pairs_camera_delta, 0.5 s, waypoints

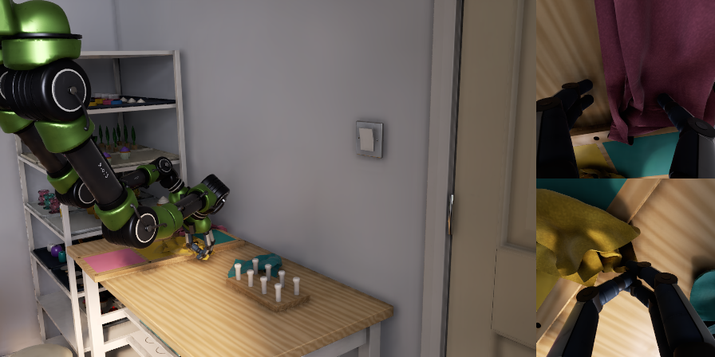R -207 237 1657, 10 90 43, 98 -1 -21, 0, tips 0 6 140, 12 8 149, -12 -7 142. L -313 179 1948, 3 98 21, 96 -9 28, 90, tips 0 54 146, 12 -53 147, -12 -53 146. Base. Camera 1383, -3 -98 -21

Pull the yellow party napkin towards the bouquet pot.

R: position x=+1 y=+0 z=+0 rotation rx=+0.2 ry=+0.1 rz=+0.3 thumb thumb_x=+0 thumb_y=+20 thumb_z=-15 index index_x=+0 index_y=-33 index_z=-20 middle middle_x=+0 middle_y=-15 middle_z=-11 | L: position x=+0 y=+8 z=+0 rotation rx=-0.3 ry=+0.2 rz=-0.3 grip=+1 thumb thumb_x=+0 thumb_y=+0 thumb_z=+0 index index_x=+0 index_y=+0 index_z=+0 middle middle_x=+0 middle_y=-1 middle_z=+0 | base forward=+0 left=+0 turn_left=-0.1
